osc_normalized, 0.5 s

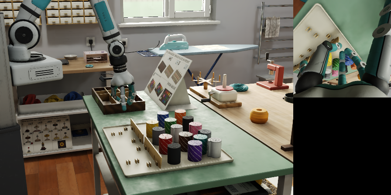R 439 -147 922, 15 -4 -99, 94 -31 15, 13, tips 0 -14 147, 113 -37 129, 8 12 147, -8 12 147, -112 -37 129. Base. Camera -382 -1441 1396, 56 78 -28, 81 -59 -1

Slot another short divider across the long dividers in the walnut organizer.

[-0.108, -0.482, -0.130, 0.008, -0.002, -0.022, 0.84, 0.000, 0.000, 0.000, 0.000, 0.000, 0.000, 0.000, 0.000, 0.000, 0.000, 0.000, 0.000, 0.000, 0.000, 0.000, 0.000, 0.000, 0.000]
